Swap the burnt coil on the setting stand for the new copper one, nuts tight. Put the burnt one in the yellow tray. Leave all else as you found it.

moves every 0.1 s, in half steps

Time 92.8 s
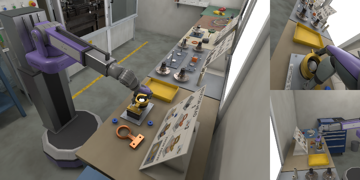C539 R517667433500600500588500548093t515491622i524603619m507604623r492531578l482532571e474613431

Rt500505500
Rt500505500m500494500
Rt500505500m500494500
Rt500505500i500499501m500494500
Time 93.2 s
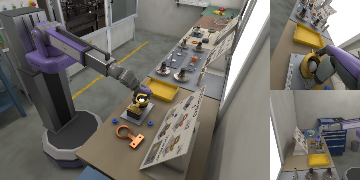C539 R517667433500600500588500548085t515498622i524600620m507597623r492531578l482532571e474613431

Rt500499500i500496501m499500500
Rt500501500i500503499m500499500
Rt501522500i499494501m500488500r500499498l501500498
Rt502543494i498484503m500477498r500499496l501499496
Rt504556486i498475503m499468495l502499496
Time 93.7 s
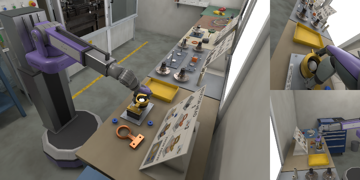C539 R516667433500600500588500548081t515501622i524598621m507596623r492531576l482531568e474613431

Rr500499496l502499496
Rt505558482i498471502m499463493r500499496l502500496
Rr500499496l501499496
Rr500499496l501499496
